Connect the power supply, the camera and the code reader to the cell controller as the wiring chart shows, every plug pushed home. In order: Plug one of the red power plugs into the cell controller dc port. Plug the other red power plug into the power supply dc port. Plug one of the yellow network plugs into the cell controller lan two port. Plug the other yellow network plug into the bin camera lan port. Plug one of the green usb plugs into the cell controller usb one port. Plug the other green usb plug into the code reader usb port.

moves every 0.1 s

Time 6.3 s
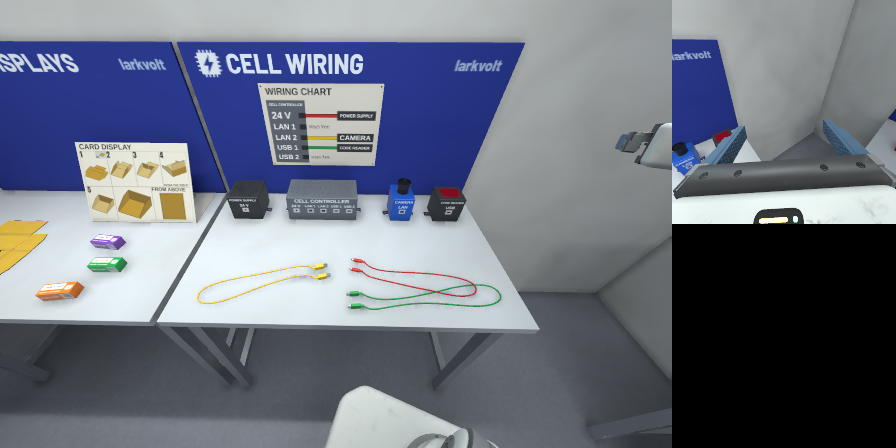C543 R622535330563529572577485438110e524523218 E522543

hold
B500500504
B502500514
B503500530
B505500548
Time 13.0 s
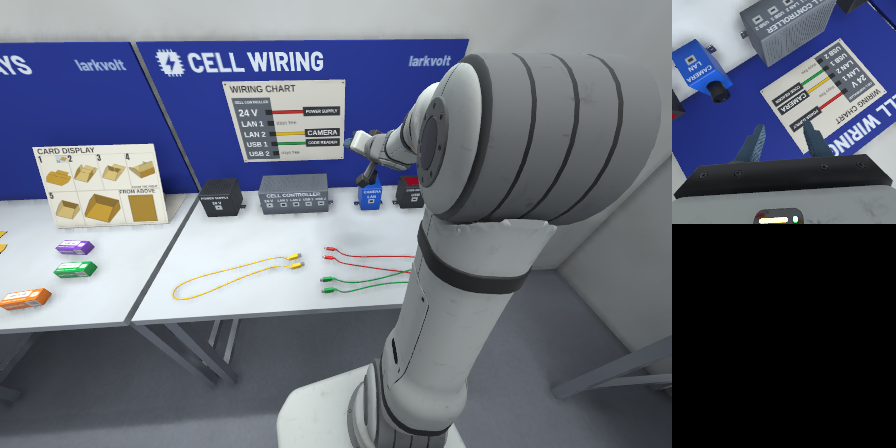C543 R514581422465540585413452487054e529516288 E484543

R484540499500479479494
R484542495500478480500
R485544493499477481494
R486545491499476482500
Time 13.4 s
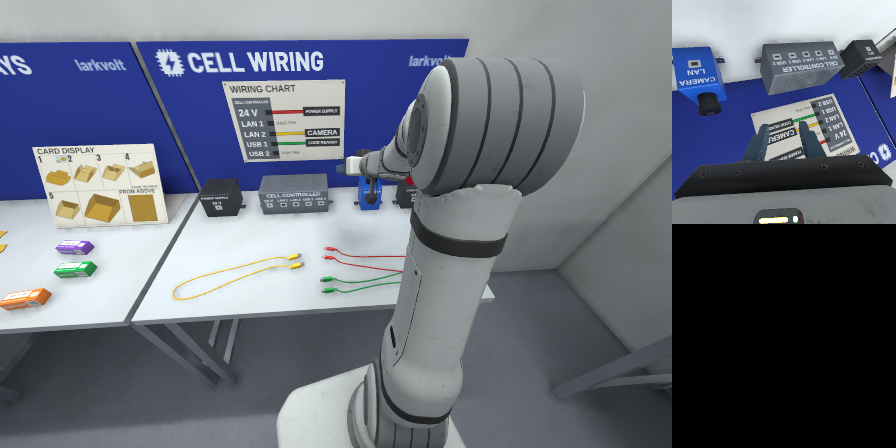C543 R508599420453551572412478459042e530518298 E484543

R487545488499476482493
R488547485500475484500
R488547482499474485493
R490549479499473486500
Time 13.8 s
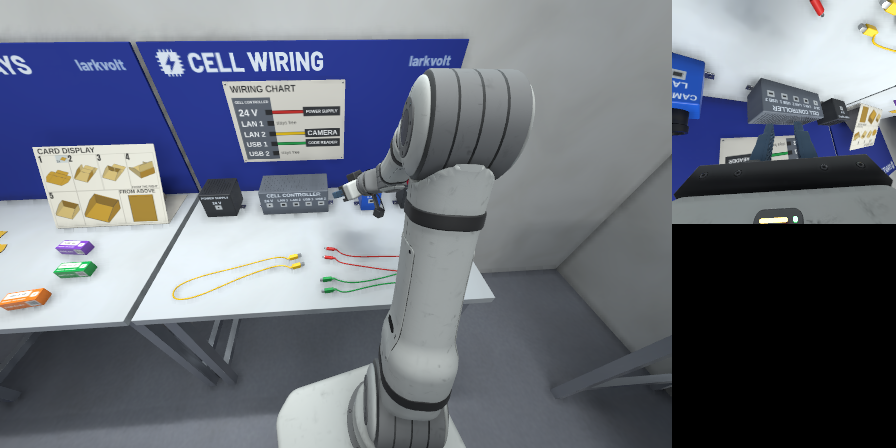C543 R503618414444564553429496430028e531521309 E484543

R491549475498472487500
R492549471498472489500
R494548469497472491500
R496546468497473493500
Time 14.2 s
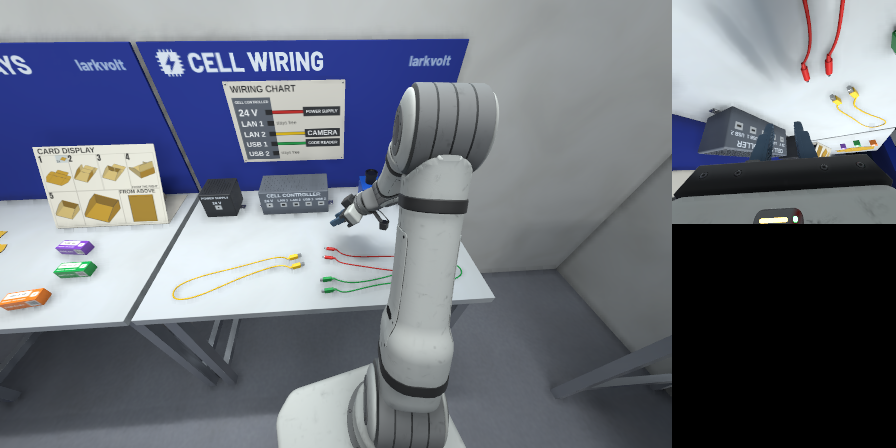C543 R500638402438573527462502408028e531527320 E484543

R498542469497475495500
R499532475497481497500
R500521482497487498500
R500510490
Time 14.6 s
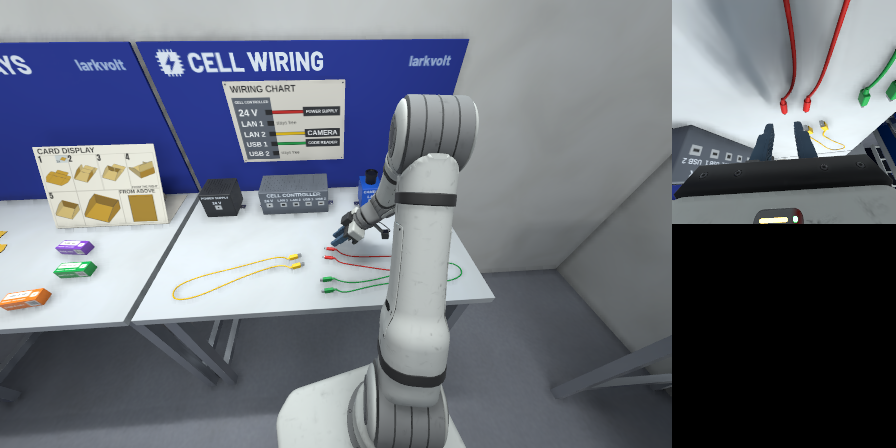C543 R500650393437577509486500401028e532532329 E484543

R500503496500498499500
hold
R500499500500500500500
R499501500
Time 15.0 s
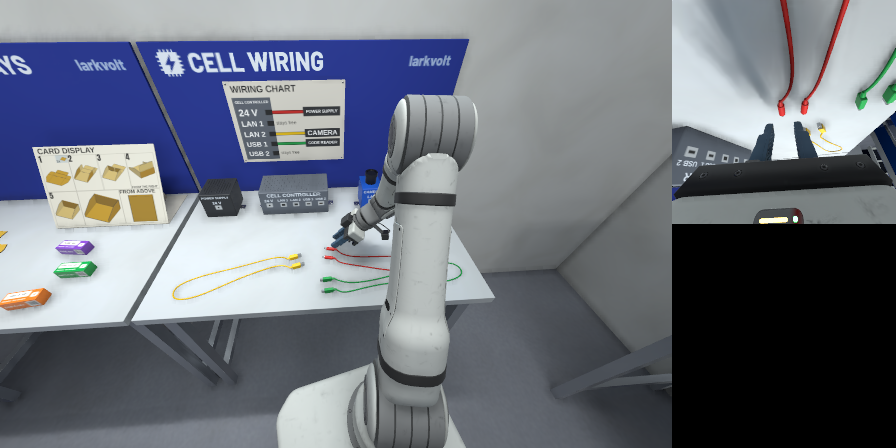C543 R500650392437577509486500401028e532532329 E484543

R495506502
R490511503
R489515504
R491517502500499500500
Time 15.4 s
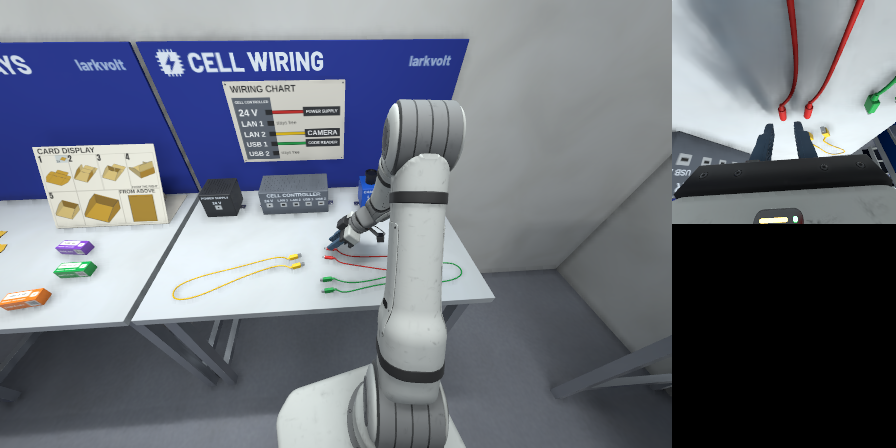C543 R496655393437577509486500401028e531534333 E484543

R495515501
R498513501
R500507501
hold
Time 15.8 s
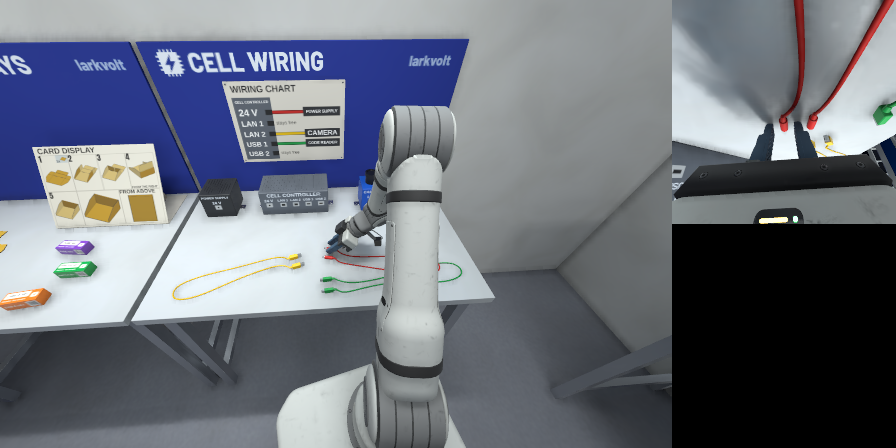C543 R495660394437577508487500401028e530537336 E484543

hold
R500499499500500500472
hold
hold
R500500500
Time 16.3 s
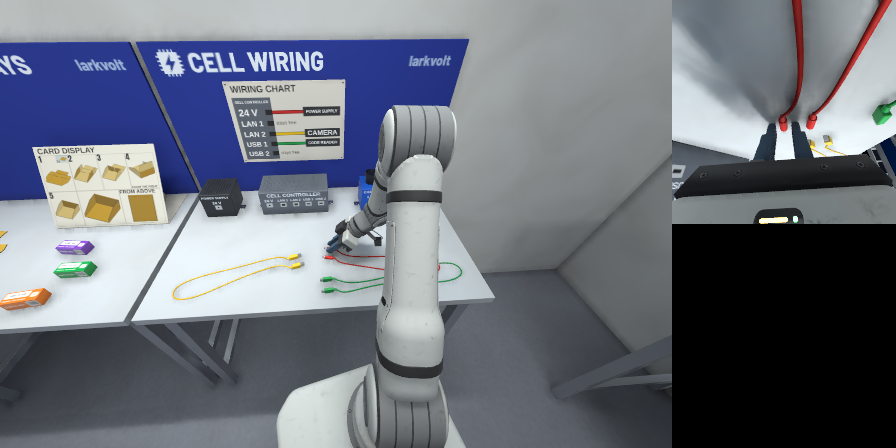C543 R495659394437577508487500401016e530537336 E484543

hold
hold
hold
hold
R498490501500501500500
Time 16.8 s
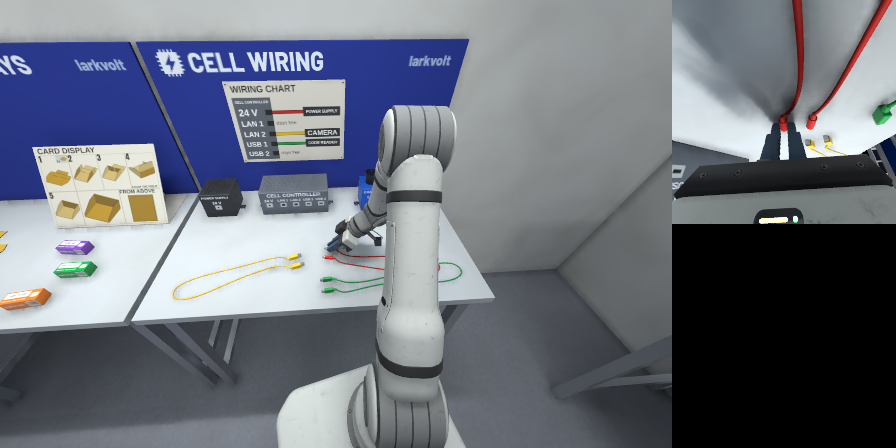C543 R495659394437577508487500401010e530537336 E484543

R494478504500503500500
R487464508501507500500
R479459513502512499500
R468466520505519499500
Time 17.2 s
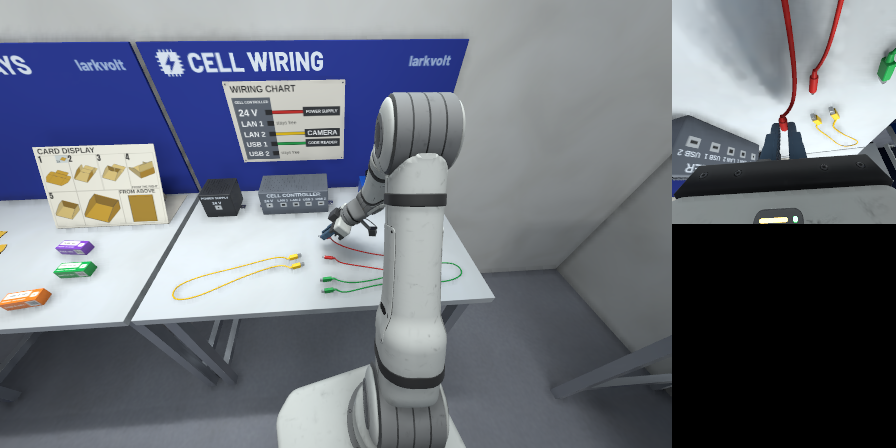C543 R489645398439577518474502403010e527531328 E484543

R460479526506524499500
R460490527505527498500
R465494525504529498500
R469495522502530499500
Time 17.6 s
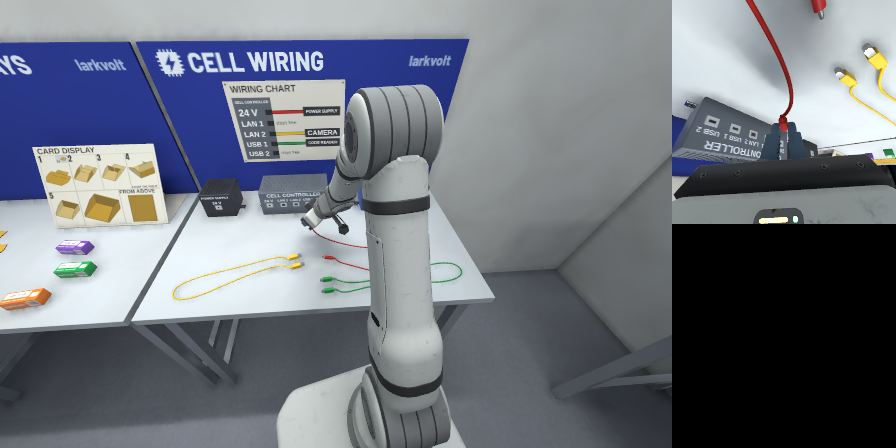C543 R473641408453576544440509420011e517528321 E484543

R471496520501530499500
R471496520500530500500
R471496519500529500500
R471496519499529501500
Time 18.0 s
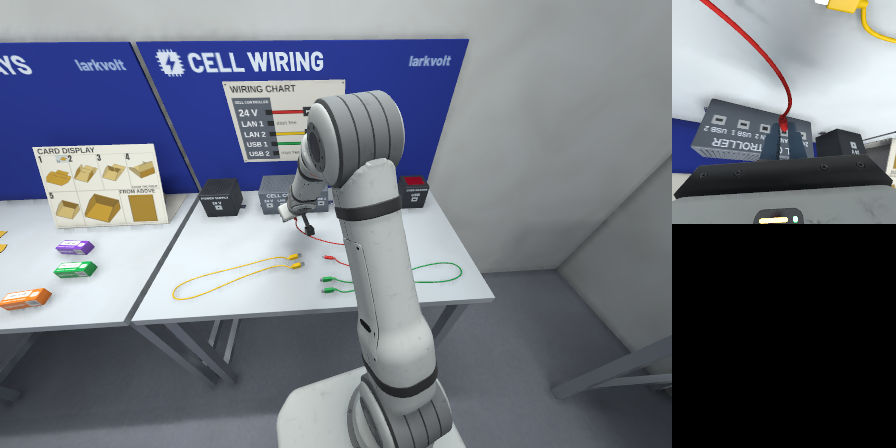C543 R461639416474577559413508451011e507529321 E484543

R470495519497529502500
R469495518497527504500
R470496516497523504500
R475497513498518504500
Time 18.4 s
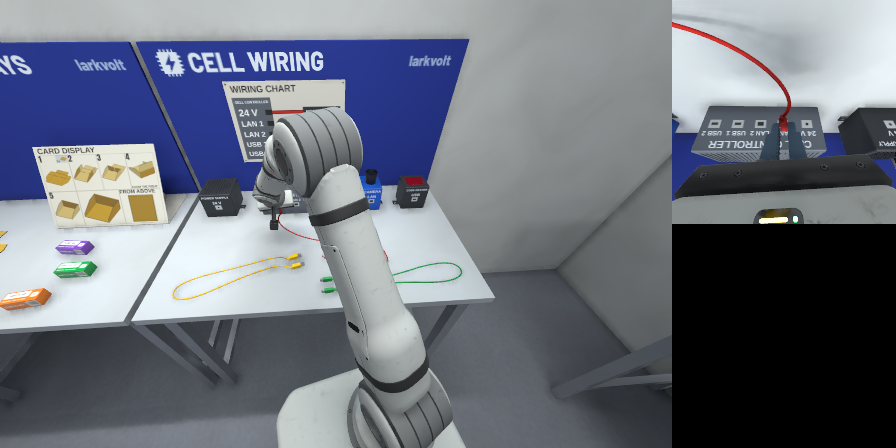C543 R449638423493579561401503485011e495535324 E484543

R481497510499512504500
R490498506500506502500
hold
hold
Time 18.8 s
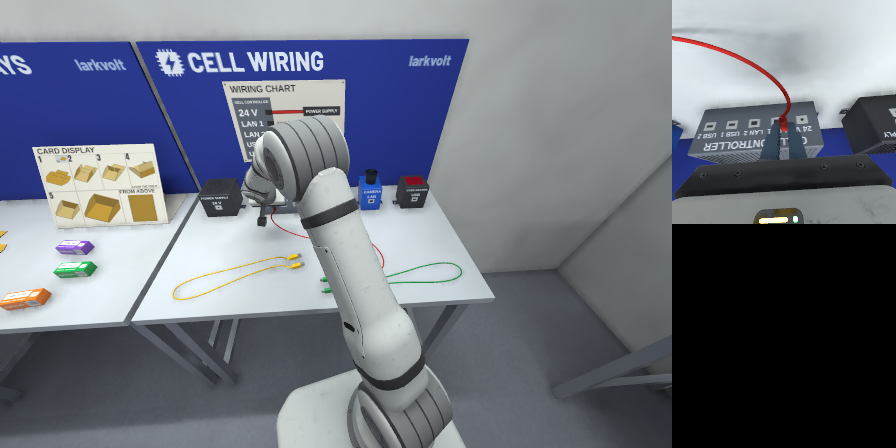C543 R445637425496579561400500493011e491538326 E484543

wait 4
R500499500
hold
hold
hold
R493506502
R486513505
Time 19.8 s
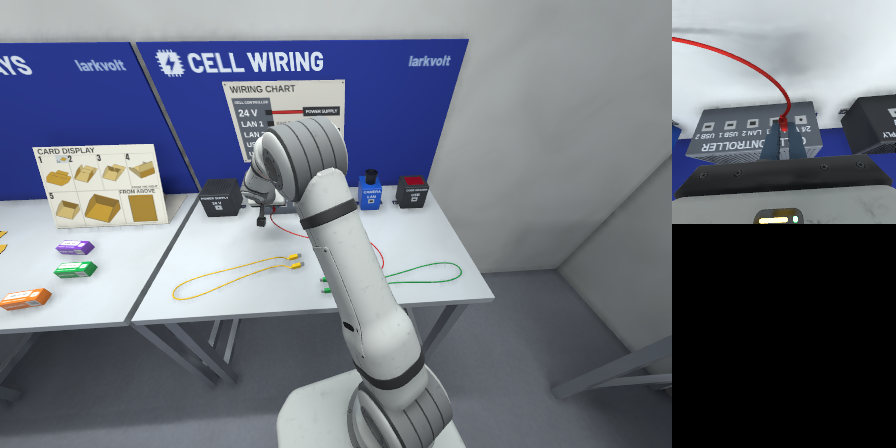C543 R444638426496579561400500493011e491539327 E484543

R479520508
R477521511500500501500
R483518512
R491513512
